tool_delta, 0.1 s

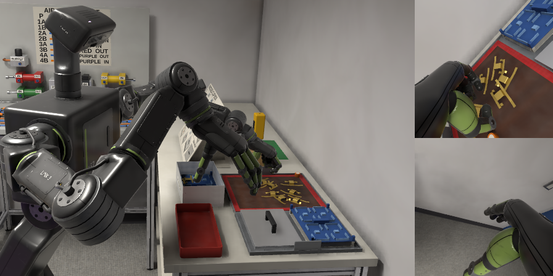R 56 390 868, 0 100 0, 97 0 -24, 96, tips 15 -12 123, 21 106 124, 4 106 125, -13 107 122, -28 104 102. L 240 667 1559, 8 100 2, -99 8 11, 14, tips 18 -26 106, 18 -68 108, 6 -43 74, -10 -40 66, -22 -39 59. Base. Camera 754, 2 33 94, 100 -5 0

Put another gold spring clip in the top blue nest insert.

R500500500t500500500 L501472522508501485499m500500500r500500500l500500500 B500500500
